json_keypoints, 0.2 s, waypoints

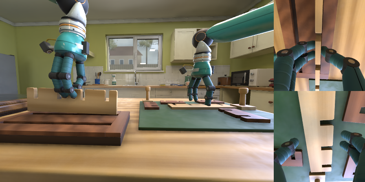R 490 -420 43, 1 -1 -100, 93 -36 1, 83, tips 0 -51 145, 12 50 146, -12 50 147. L 508 31 85, -2 5 -100, 91 -41 -3, 3, tips 0 8 145, 12 -12 146, -12 -12 146. Base. Head -21 4. Camera 181 -32 109, 93 -35 -8, -35 -94 0
{"right": {"points": [488.8, -418.4, 163.0, 441.7, -400.9, 42.4, 538.0, -438.2, 43.6], "thumb": [0.0, -50.6, 145.1], "index": [11.5, 49.9, 146.4], "middle": [-11.5, 49.8, 146.6]}, "left": {"points": [510.5, 25.7, 204.6, 519.1, 26.4, 84.3, 497.8, 36.0, 85.1], "thumb": [0.0, 8.4, 144.6], "index": [11.5, -12.4, 145.8], "middle": [-11.5, -11.8, 145.9]}, "base": [0.0, 0.0, 0.000], "head": [-0.358, 0.076]}

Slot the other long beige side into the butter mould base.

{"right": {"points": [488.1, -419.5, 150.0, 441.0, -401.6, 29.2, 538.0, -439.3, 30.7], "thumb": [0.0, -50.9, 145.1], "index": [11.5, 50.2, 146.4], "middle": [-11.5, 50.1, 146.5]}, "left": {"points": [509.7, 23.8, 200.6, 516.9, 25.2, 80.4, 498.7, 33.5, 81.1], "thumb": [0.0, -20.7, 126.5], "index": [11.5, 11.4, 134.0], "middle": [-11.5, 12.1, 132.9]}}
